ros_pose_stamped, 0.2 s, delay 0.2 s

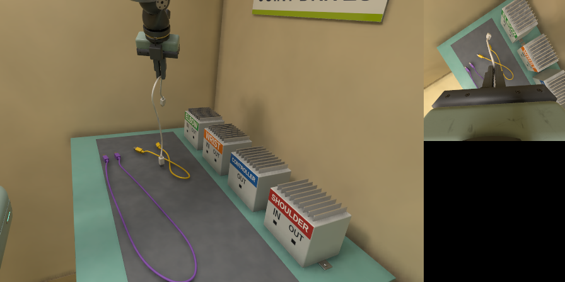R 541 319 311, 19 38 -91, 89 -45 0, 4. Camera 301 -509 484, 42 81 -41, 90 -43 8
pose: {position: {x: 0.5407, y: 0.3193, z: 0.3110}, orientation: {x: -0.832, y: -0.511, z: -0.184, w: 0.114}}
gripper: {position: 0.0038}

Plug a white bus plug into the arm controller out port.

pose: {position: {x: 0.5404, y: 0.3193, z: 0.3109}, orientation: {x: -0.832, y: -0.511, z: -0.184, w: 0.114}}
gripper: {position: 0.0000}
